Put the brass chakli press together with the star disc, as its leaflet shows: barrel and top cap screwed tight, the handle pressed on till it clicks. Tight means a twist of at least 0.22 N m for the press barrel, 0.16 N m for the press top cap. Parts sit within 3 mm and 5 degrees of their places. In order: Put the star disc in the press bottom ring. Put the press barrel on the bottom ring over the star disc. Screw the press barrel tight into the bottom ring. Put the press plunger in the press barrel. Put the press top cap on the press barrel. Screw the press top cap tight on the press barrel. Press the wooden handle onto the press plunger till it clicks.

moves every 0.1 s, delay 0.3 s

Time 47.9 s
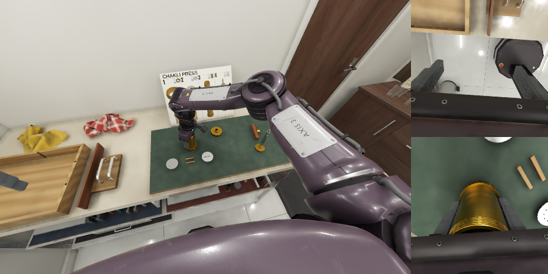C551 R480650358500600500455500411058e536550319 L371589276500600500598500521110e384513204 E488551

R501509499500553500500e500513498
R501509499500553500500e498508498
R502509498500552500500e498505499
R502509498499553500500e497506499
R502509498499553500500e498507498
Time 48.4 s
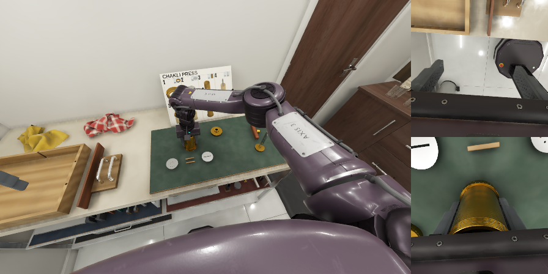C551 R480650359500600500400500491058e538556320 L371590277500600500598500521110e384513205 E488551

R502509498500553500500e497506499
R502509498500553500500e497505499
R502509498500553501500e499505500
R502509498500553501500e499505500
R502509498500553500500e497504499
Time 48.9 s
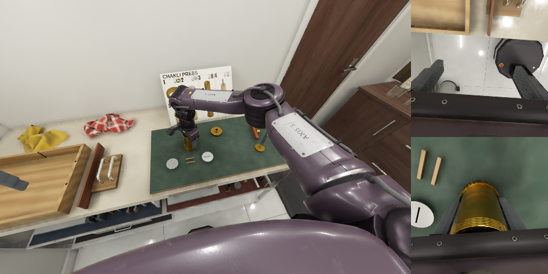C551 R480650359500600500440500580058e538557319 L371590277500600500598500521110e384513204 E488551

R502509498500553500500e498507499
R502509498500552500500e498506499
R502509498500550500500e499504498
R502509498500538500500e499505498
R502509498500526500500e498507499
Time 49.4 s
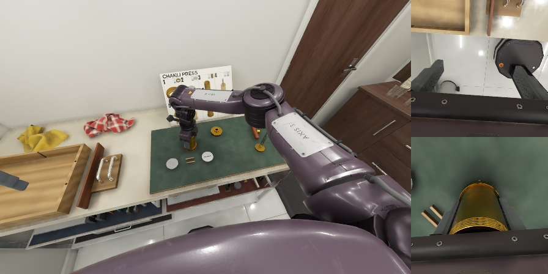C551 R480650359500600500536500593058e538557319 L371590277500600500598500521110e384513204 E488551

R502509498500521500500
R502509498500518500500
R502509498500511500500
Re497502499
hold
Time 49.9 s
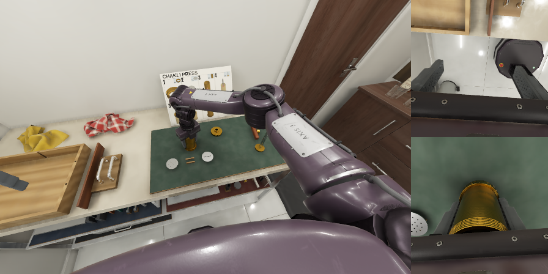C551 R480650359500600500581500558058e538557319 L371590277500600500598500521110e384513204 E488551

hold
R502509498500520500500e498505499
R502509498500536500500e498506499
R501509498500526500500
R501509499500510500500
